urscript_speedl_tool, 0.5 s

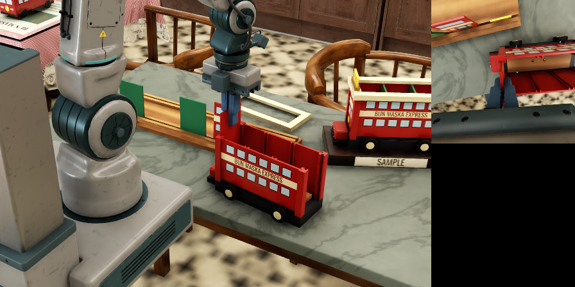R 33 616 1123, 0 100 0, 79 0 -62, 3. Base. Camera 774, 0 52 86, 100 -1 0

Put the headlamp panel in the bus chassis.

speedl(in_tool([-0.001, 0.001, 0.091, 0.00, 0.00, 0.00]), a=5)
rq_move(255)
set_base([0.000, 0.000, 0.000])
